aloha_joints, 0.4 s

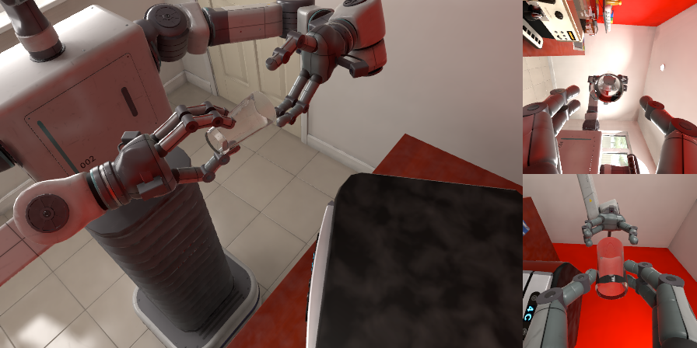R joints 84 56 -73 135 49 -15 40, 460 31 1497, 37 93 1, -10 2 99, 35, tips 0 -25 145, 12 27 146, -12 26 146. L joints 64 65 -51 105 -19 56 -69, 462 142 1499, 1 -100 1, 0 1 100, 85, tips 0 52 145, 12 -50 147, -12 -51 147. Torso joints 417. Camera 763 -191 1868, -46 42 -78, 75 65 -9
[1.122, 1.134, -0.888, 1.832, -0.323, 0.979, -1.211, 0.67, 0.000, 0.052, 0.145, 0.012, -0.050, 0.147, -0.012, -0.051, 0.147, 1.467, 0.975, -1.266, 2.355, 0.853, -0.262, 0.703, 0.27, 0.000, -0.025, 0.145, 0.012, 0.027, 0.146, -0.012, 0.026, 0.146, 0.417]

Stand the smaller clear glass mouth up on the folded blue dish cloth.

[1.124, 1.130, -0.889, 1.835, -0.327, 0.974, -1.209, 0.68, 0.000, 0.052, 0.145, 0.012, -0.051, 0.146, -0.012, -0.051, 0.147, 1.408, 0.950, -1.222, 2.355, 0.787, -0.273, 0.740, 0.16, 0.000, -0.004, 0.137, 0.012, 0.011, 0.142, -0.012, 0.008, 0.141, 0.417]
